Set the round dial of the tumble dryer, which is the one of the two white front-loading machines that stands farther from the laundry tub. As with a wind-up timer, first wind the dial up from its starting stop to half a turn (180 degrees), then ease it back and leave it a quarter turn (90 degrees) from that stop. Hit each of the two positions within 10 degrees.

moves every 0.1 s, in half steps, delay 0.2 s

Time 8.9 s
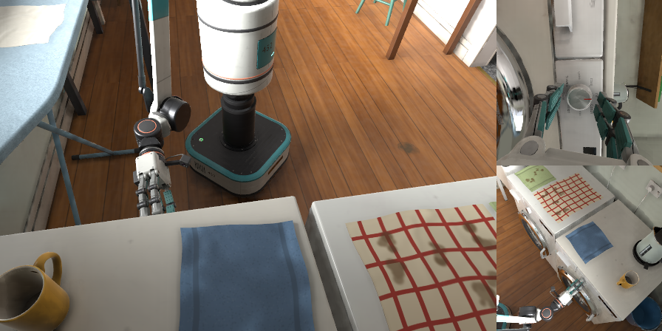C551 R453662341525504403476404489065e459565446

hold
hold
R499496504500500500460
R501496502500500500460
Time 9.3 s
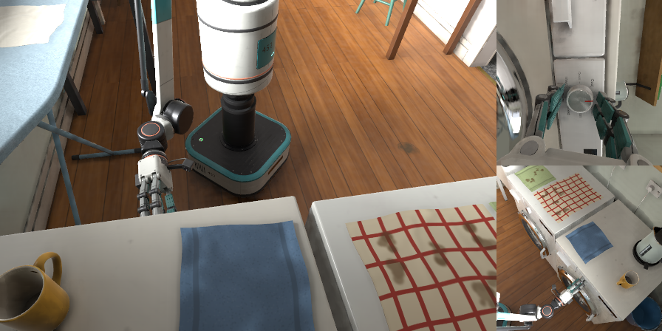C551 R454662339523503403475404491065e459566446

R501496502500500500460
R501496502500500500460
R501498502500500500490
R501498502500500500490
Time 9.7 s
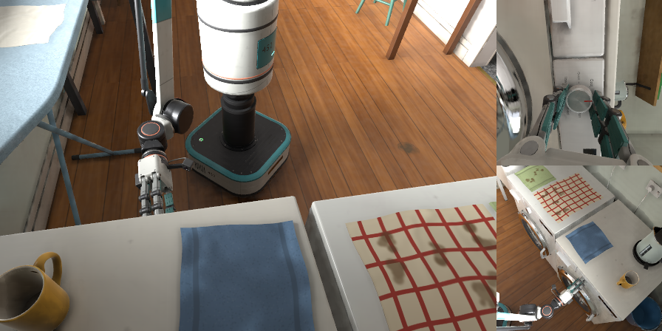C551 R454662339523504403475404491049e459566446

R501498502500500500490
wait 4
R501498502505500482500
R501498502511502457500
R501498502516502435500
R501498502522502417500
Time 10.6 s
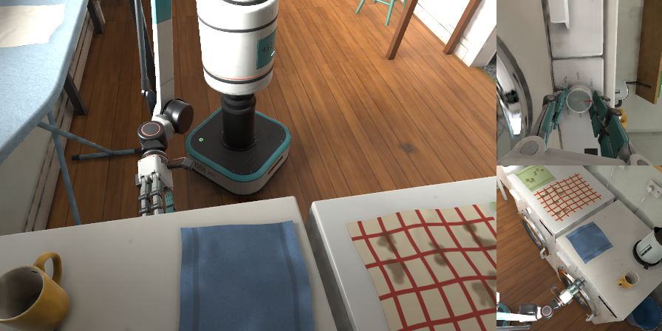C551 R454662339522503403465407489049e459566446

R501498502523502408500
R501498502525500407500
R501498502525500407500
R499498502525500407500
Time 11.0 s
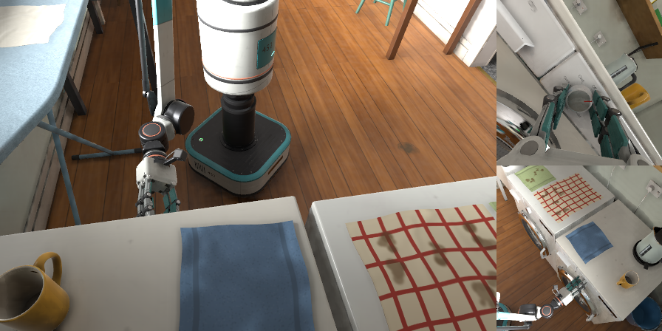C551 R454662340522502402416449480049e460567446

R499498502523500408500
R499498502523502406500
R500498500523502406500
R500498500523504408500
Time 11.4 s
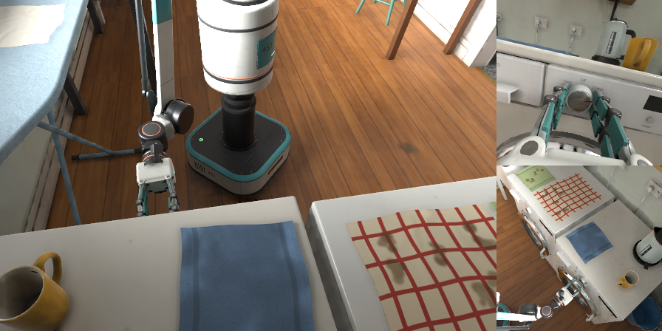C551 R454662340523503403404520478049e459566446

R498498501525504407500
R498498501527506407500
R500498500527506407500
R500498500526506411500
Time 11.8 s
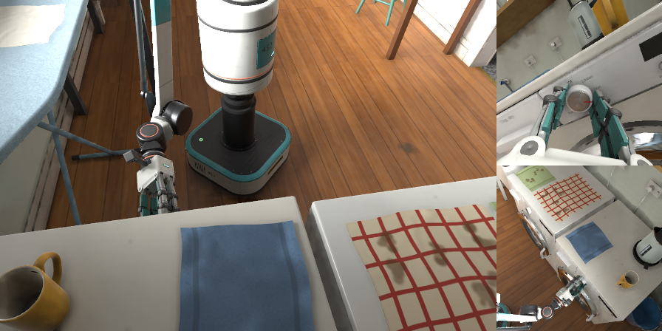C551 R454662340525501403443581487049e459567446

R500498500525504422500
R499498498523504435500
R499498498517502451500
R499498498513500467500
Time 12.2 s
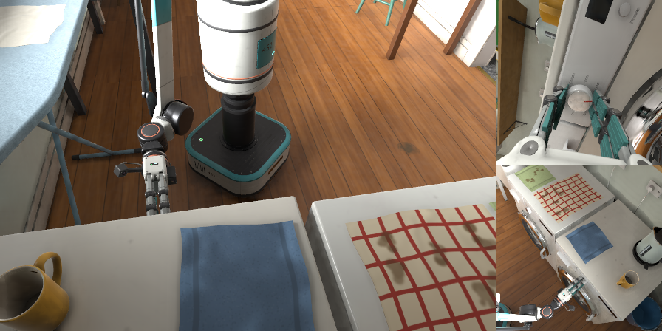C551 R454662340523501403503600502049e459567446

R499498498511500482500
hold
hold
R499498498502498520500
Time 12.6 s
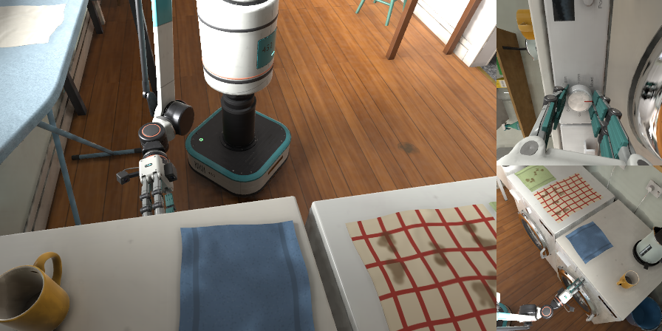C551 R454662340522501402526596506049e459567446

R499498498496498543500
R499498498490498565500
R499498498486496581500
R499498498482496589500
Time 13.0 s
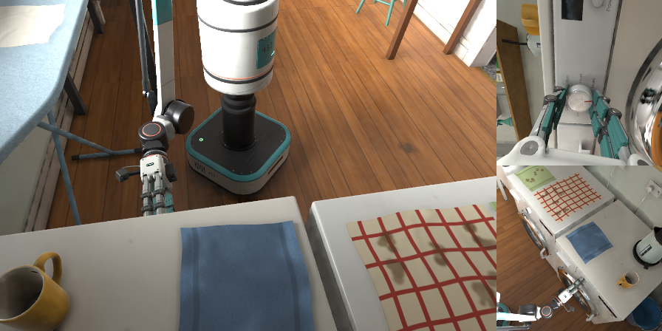C551 R454662340522502403505600503049e459566446

R499498498479496592500
R499498498476496590500
R499500498477494586500
R499500498479494577500
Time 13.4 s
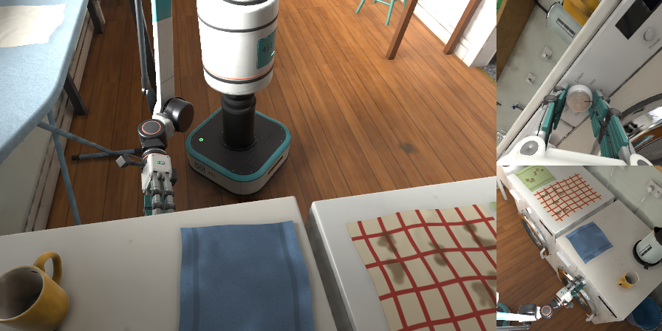C551 R454661340522505403442581491049e460565446

R499500496481494564500
R499500496487494548500
R499498496491494534500
R499498498494496521500
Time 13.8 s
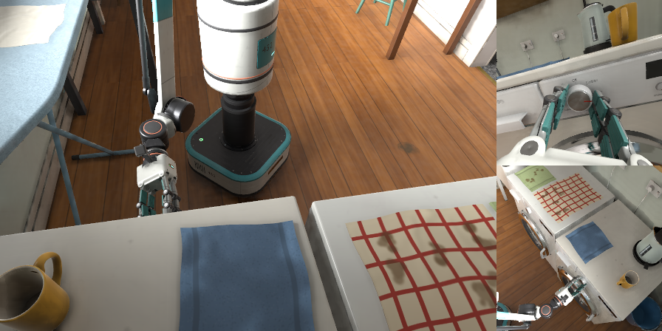C551 R454662340521504402409538482049e460565446

hold
hold
R499498496500496500522
hold
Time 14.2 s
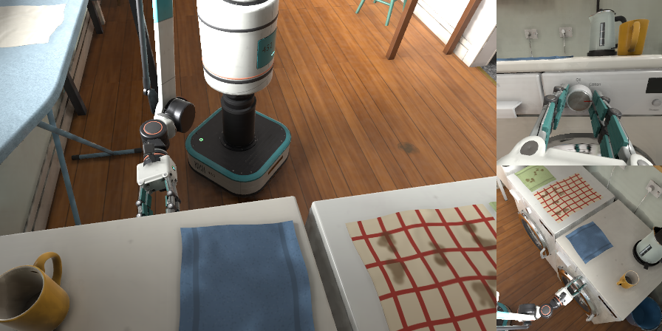C551 R454662340521504402405527481049e460565446

hold
R499498498
hold
R499494504498498501500
R499496504498498501529
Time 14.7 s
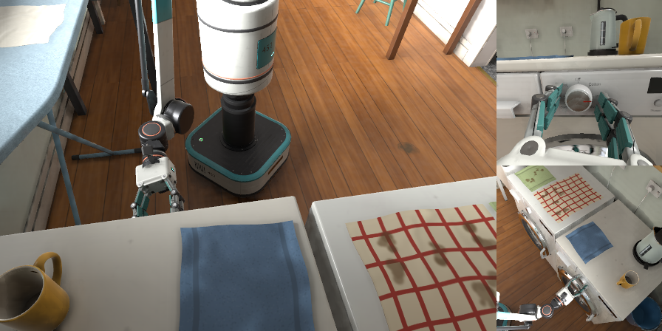C551 R454662339522504403406527480071e459566446

R495496512501494502500
R490494524502488501539
R483492540504482501500
R480492554506476500500
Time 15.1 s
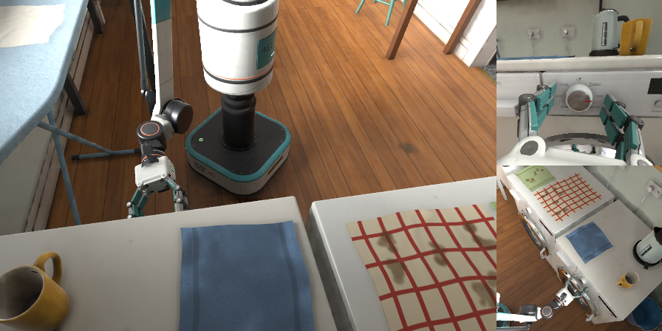C551 R453662341525504403406526476104e457565447

R477492563509474502500
R477494565509474502500
R483496557508480500500
R488496543506486500500
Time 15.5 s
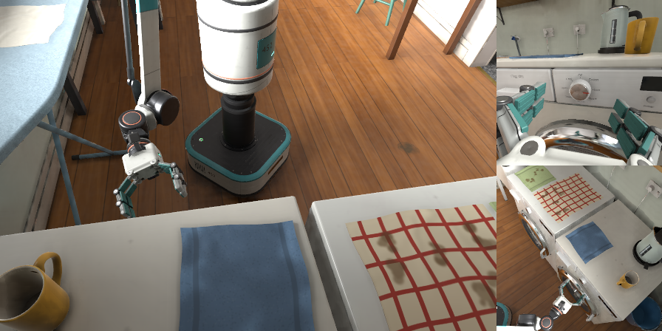C551 R449661353541509409411527462120e447561453

R494496523504490501500
hold
hold
hold
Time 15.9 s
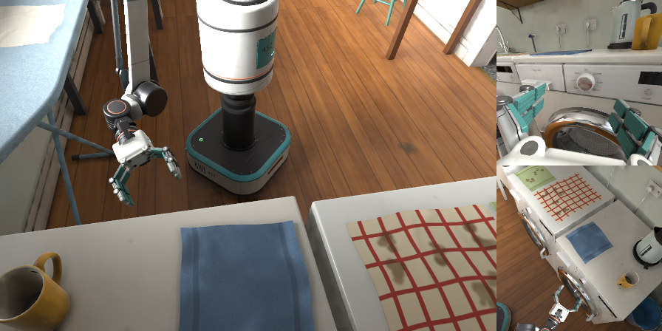C551 R446661360550513414415529455120e443559456

R501496502
hold
hold
hold
